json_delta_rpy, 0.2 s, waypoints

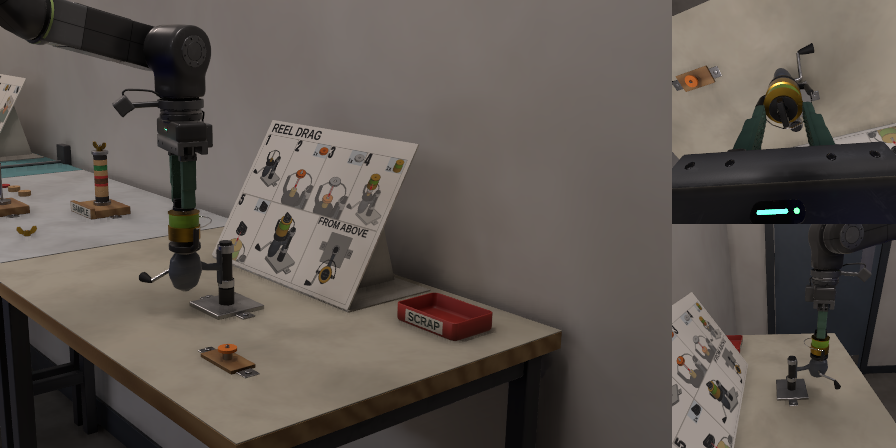R 620 229 195, 0 -1 -100, -10 99 -1, 42. Camera 364 -1087 469, 35 91 -23, 93 -36 1

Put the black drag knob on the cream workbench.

{"arm": {"position": {"x": -0.4, "y": -0.6, "z": 0.0}, "rotation": {"roll": 0.4, "pitch": -0.2, "yaw": -22.0}}}
